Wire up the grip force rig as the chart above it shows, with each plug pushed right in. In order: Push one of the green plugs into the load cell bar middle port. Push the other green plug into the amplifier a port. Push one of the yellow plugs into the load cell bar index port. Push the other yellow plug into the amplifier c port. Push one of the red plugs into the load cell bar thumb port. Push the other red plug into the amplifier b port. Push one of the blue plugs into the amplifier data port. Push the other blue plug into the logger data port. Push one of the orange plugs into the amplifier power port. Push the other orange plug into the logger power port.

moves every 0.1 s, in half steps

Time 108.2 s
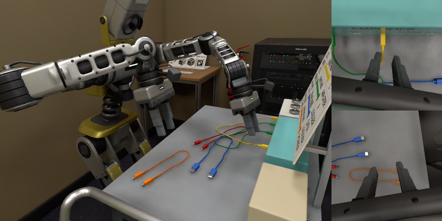C521 R498569389525596485448500414036e418532371 L570590423528592473429502430022e547524506

L472504508503534501500
L468504510503534501500
L468504510503534501500
L471504510503532501500e509496518
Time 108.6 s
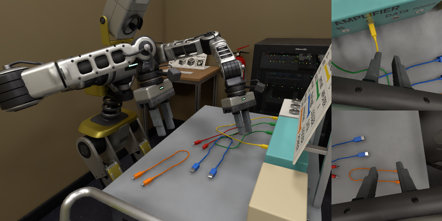C521 R498569389525596485448500414036e418532371 L564591424521593469413503450022e549524511

L470502509504532502500
L470502511504534502500
L470504511503534501500
L471502510503532501500
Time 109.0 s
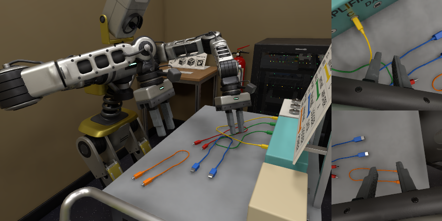C521 R498569389525596485448500414036e418531371 L557591427512594467404503474022e551524515

L468502510503534501500
L470502511503534501500
L471502513503534501500
L470502511503532501500e502500511
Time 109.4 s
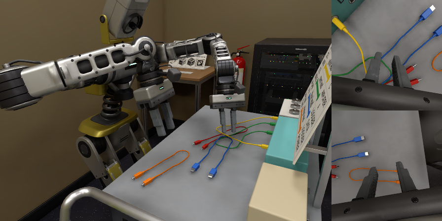C521 R498569389525596485448500414036e418531371 L551592429503594467400503499022e552526518

L468502512503532501500
L468502512503534501500
L468502512503534501500
L470504511503534501500
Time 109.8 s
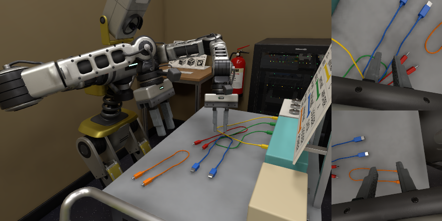C521 R498569389525596485448500414036e418532371 L544592432495595469403503525022e553527520

L470502511503534501500
L471502513503532501500
L471504513503532501500e500502500
L468504512504534502500
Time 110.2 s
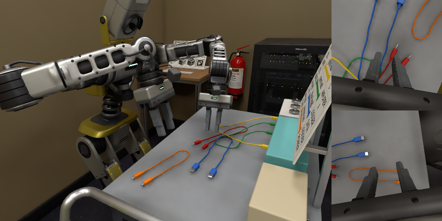C521 R498569389525596485448500414036e418532371 L537593435487595473412502548022e553528520

L470508511503532501500
L477526509501524502500
L485546507501518502500
L492550502
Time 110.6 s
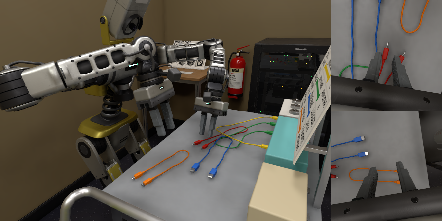C521 R498569389525596485448500414036e418532371 L532600436482596477422500563022e553532519

L497544499
L500532500e500508496
L501522502
L500510500
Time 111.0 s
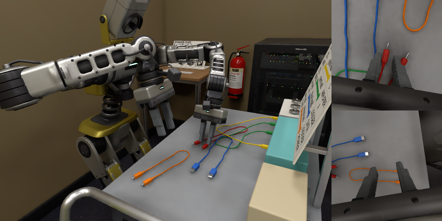C521 R498569389525596485448500414036e418532371 L532606437482596477422500562022e553535518

hold
hold
L500500500500500500497
L503502501
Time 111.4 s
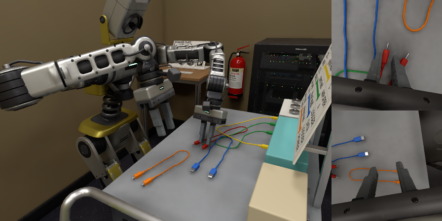C521 R498569389525596485448500414036e418532371 L532606436482596477422500562019e553536518

L504504500
L504506500
L502506499
L500506500
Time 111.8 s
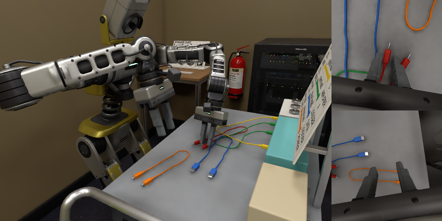C521 R498569389525596485448500414036e418532371 L533607436482596477422500562019e553536518

L500506500
L500506500
L499506498
L499506498
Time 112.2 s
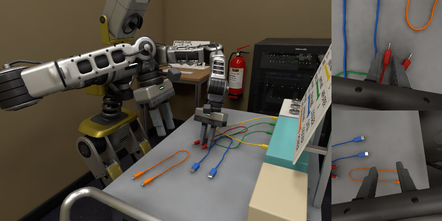C521 R498569389525596485448500414036e418532371 L533609436482596477422500562019e553537518

hold
L500502500
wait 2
L500500500500500500481
hold
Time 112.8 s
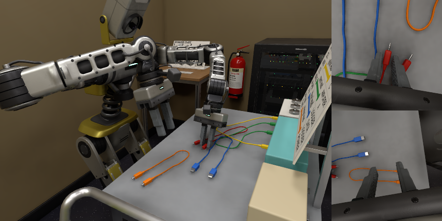C521 R498569389525596485448500414036e418532371 L533609436482596477422500562011e553538518

hold
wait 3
L500492500
L500480500
L501468502
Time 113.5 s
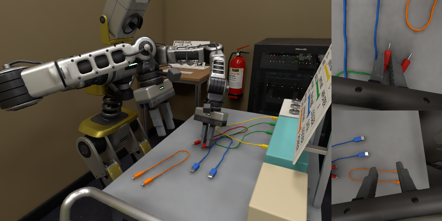C521 R498569389525596485448500414036e418532371 L533607436482596477422500562011e553537518

L502460503502498499500
L502452508502490499500
L505450511500484500500
L509452518500478500500
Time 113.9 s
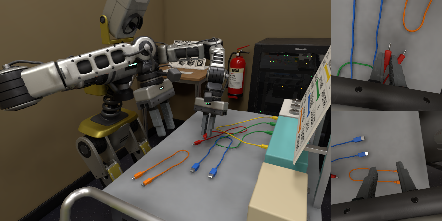C521 R498569389525596485448500414036e418532371 L534597438484596476418500557011e554531521

L511456522500472500500e502464529
L513460522500470500500
L513464522500470500500
L515466524500470500500
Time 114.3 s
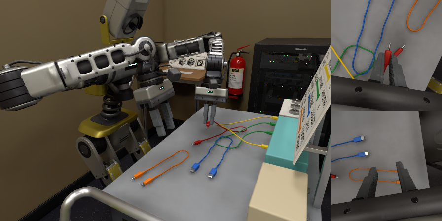C521 R498569389525596485448500414036e418532371 L536588443490596473407501538011e554524528

L516468526501470502500
L519472528501470502500
L524478532500470500500e497478537
L529486536500470500500
